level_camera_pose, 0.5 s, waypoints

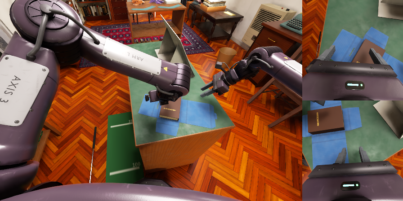R 276 485 454, -55 82 17, 29 0 96, 40. L 30 468 404, -13 82 56, 98 0 22, 110. Base. Camera 548, -1 77 63, 100 2 0
R569621363445582517529500596040 L507617351487582556598500522110 B500500500

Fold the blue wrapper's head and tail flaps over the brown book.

R568621364445582518530499595040 L507617352487582556598500522110 B512449582
